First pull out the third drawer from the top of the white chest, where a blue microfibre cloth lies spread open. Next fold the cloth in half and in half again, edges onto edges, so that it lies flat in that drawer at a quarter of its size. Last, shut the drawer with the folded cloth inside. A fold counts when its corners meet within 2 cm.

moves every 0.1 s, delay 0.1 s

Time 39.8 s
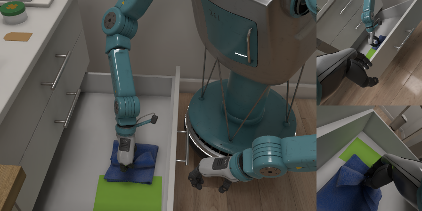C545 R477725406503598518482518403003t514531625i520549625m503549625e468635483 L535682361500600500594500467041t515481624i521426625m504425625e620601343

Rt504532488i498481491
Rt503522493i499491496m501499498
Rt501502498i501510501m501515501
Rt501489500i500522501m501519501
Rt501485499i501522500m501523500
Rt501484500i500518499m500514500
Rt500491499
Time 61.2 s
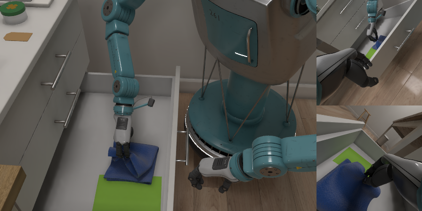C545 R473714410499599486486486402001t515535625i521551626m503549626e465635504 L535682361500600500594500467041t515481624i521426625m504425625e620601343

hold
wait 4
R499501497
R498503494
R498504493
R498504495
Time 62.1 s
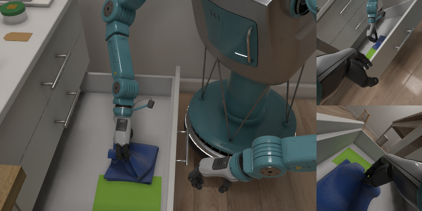C545 R473715409499599486485486402001t515535625i521551626m503549626e465635502 L535682361500600500594500467041t515481624i521426625m504425625e620601343

R499503497
R499503498
hold
hold
R500500500
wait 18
R500500498
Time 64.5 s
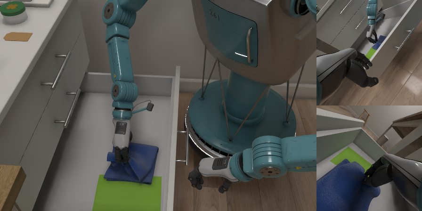C545 R472716407499599486486486402001t515535625i521551626m503549626e466636500 L535682361500600500594500467041t515481624i521426625m504425625e620601343

R499500497
R499500497
R500500497t503531486m502489494
Rt502521492i499489496m501498497
Rt500500498i500509500m500511500
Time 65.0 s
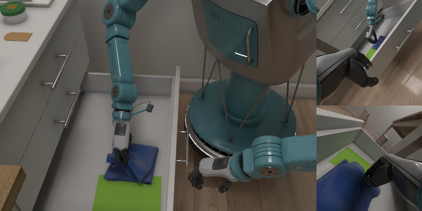C545 R472716406499599486486486402001t515535625i521551626m504550626e466636499 L535682361500600500594500467041t515481624i521426625m504425625e620601343

Rt499485499i500520500m499521500
Rt499481500i499524499m500525501
Rt500482500i499520499m500517499
Rt500492500i500509499
Rt500499500i500502500
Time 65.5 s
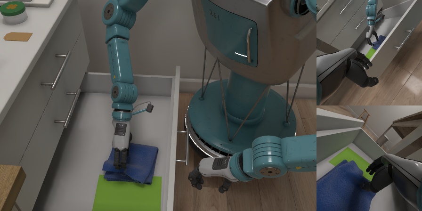C545 R472716406499599486485486402044t515517624i521576625m504575625e466636499 L535682361500600500594500467041t515481624i521426625m504425625e620601343

hold
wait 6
R500499500
hold
hold
R500499500
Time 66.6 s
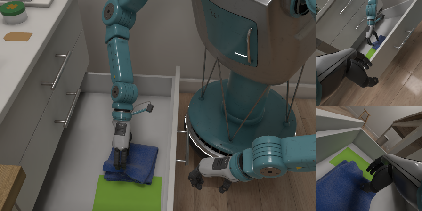C545 R472716406499599486485486402043t515518625i521575625m504576625e466636499 L535682361500600500594500467041t515481624i521426625m504425625e620601343

R500497500
R500495500
R499493500
R500489500
R501481500e490491504
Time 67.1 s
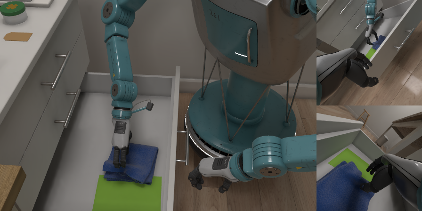C545 R472712406499599486485486402043t515518625i521575625m504576625e464635500 L535682361500600500594500467041t515481624i521426625m504425625e620601343

R504474501e488489505
R515472501503501500500
R527471501505503499500
R536473502507504499500
R539475503507503499500
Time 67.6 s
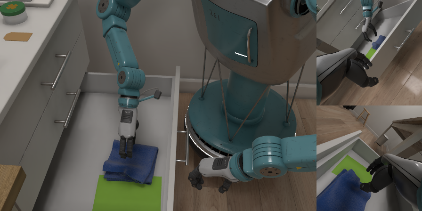C545 R480699407499600491483491402043t515518625i521575625m504576625e461632501 L535682361500600500594500467041t515481624i521426625m504425625e620601343

R535478502507503499500
R528482501505502499500
R516490500503501499500
hold
R500500500
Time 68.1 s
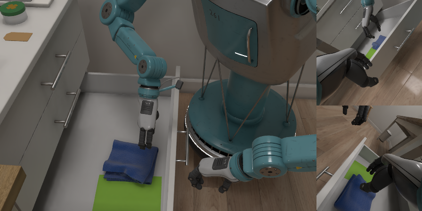C545 R494691408500600500479500402043t515518625i521575625m504576625e464634497 L535682361500600500594500467041t515481624i521426625m504425625e620601343

R500500500
hold
R496503499t500495500i500505500m500505500
R489509499t500490500i500510500m500509500
R482516498m500509500e495496500
R477521498500499500500
R471525498500498500500
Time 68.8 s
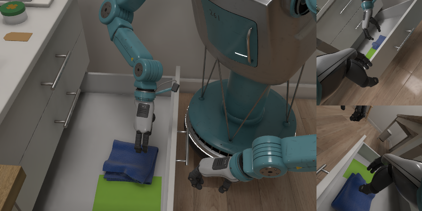C545 R489695407500600500479500402060t515510625i521584626m504584625e463633497 L535682361500600500594500467041t515481624i521426625m504425625e620601343

R466529497
R467533497500499501500
R474536498
R482536499500499500500
R490533500
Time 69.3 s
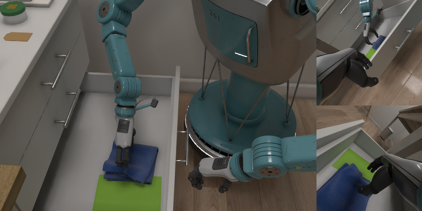C545 R473712406500600501481500402062t515508625i521585625m504585625e464634493 L535682361500600500594500467041t515481624i521426625m504425625e620601343

R494527500
R496521500
R498514500
hold
R500501500
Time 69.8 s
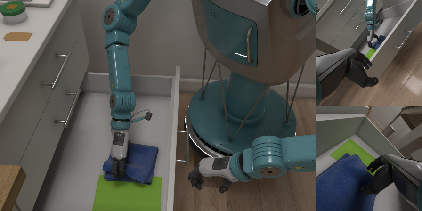C545 R471724406500600501482500402062t515508625i521585625m504585625e467636490 L535682361500600500594500467041t515481624i521426625m504425625e620601343

hold
Rt500504500i500495500m500495500
hold
Rm500495500
Rt500503500i500495500m500495500
Rt500504500i500495500m500495500
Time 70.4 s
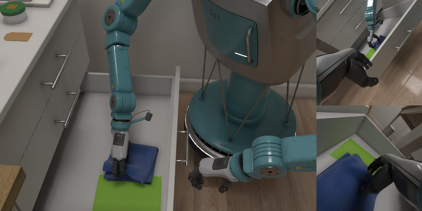C545 R471724406500600500482500402055t515511625i521581625m504581625e467636490 L535682361500600500594500467041t515481624i521426625m504425625e620601343

Ri500495500m500495500
Rt500504500i500495500m500495500
Rt500504500i500495500m500495500
Rt500504500i500495500m500495500
Rt500505500i500495500m500495500
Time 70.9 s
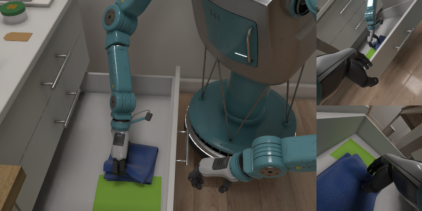C545 R471724406500600500482500402042t515516625i521574626m504574625e467636490 L535682361500600500594500467041t515481624i521426625m504425625e620601343

Rt500505500i500494500m500495500
Rt500505500i500494500m500495500
Rt500506500i500494500m500495500
Rt500506500i500494500m500495500
Rt500506500i500494500m500495500
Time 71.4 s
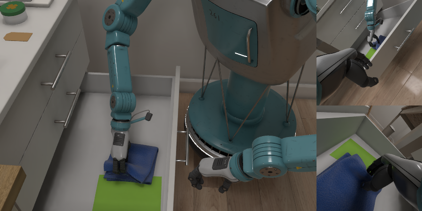C545 R471724406500600500482500402028t515523625i521565626m504566625e467636490 L535682361500600500594500467041t515481624i521426625m504425625e620601343

Rt500506500i500494500m500495500
Rt500506500i500494500m500495500
Rt500506500i500494500m500495500
Rt500507499i500493499m500495500
Rt500507499i500493499m500495500
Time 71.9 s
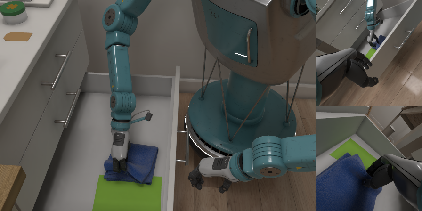C545 R471724406500600500482500402011t515531625i521557626m504558625e467636490 L535682361500600500594500467041t515481624i521426625m504425625e620601343

Rt500507499i500493499m500495500
Rt500503499i500493499m500494500
Ri500497499m500494499
Rm500493499
Rt500510498i499493498m500497499
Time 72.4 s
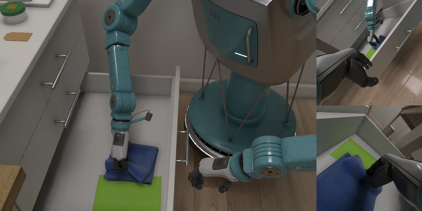C545 R471724406500600500482500402007t515530625i522552626m504552626e467636490 L535682361500600500594500467041t515481624i521426625m504425625e620601343

Rt501521494i499488496m501495497
Rt503531489i498482492m501492495
Rt503533486i497479490m501490494
hold
Rt503532487
hold
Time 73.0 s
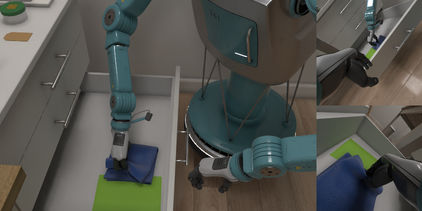C545 R471724406500600500482500402003t516533625i522551626m503551625e467636490 L535682361500600500594500467041t515481624i521426625m504425625e620601343

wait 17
R500498500499500500500
R501494501498500500500e496498505
R501489503498500501500
R501486504497500501500
R501485506496500501500
